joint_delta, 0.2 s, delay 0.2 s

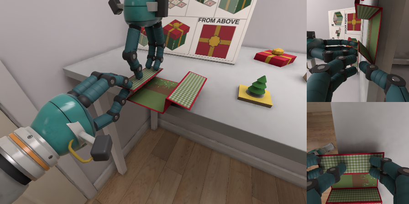R joints 120 25 -98 82 104 -69 101, 472 69 47, 0 0 -100, 93 -38 0, 40, tips 0 -29 145, 12 28 146, -12 28 146. L joints 0 33 -35 129 -71 -24 82, 399 104 30, 93 -38 0, 0 0 -100, 2, tips 0 10 145, 12 -10 146, -12 -9 146. Torso joints 424. Base. Head 8 38. Camera 187 12 170, 78 11 -62, 14 -99 0

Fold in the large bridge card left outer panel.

R500500500500500500500501t500500500i500500500m500501500 L467503509513461514529504t500502500i500498500m500497500 B500500500 E499500
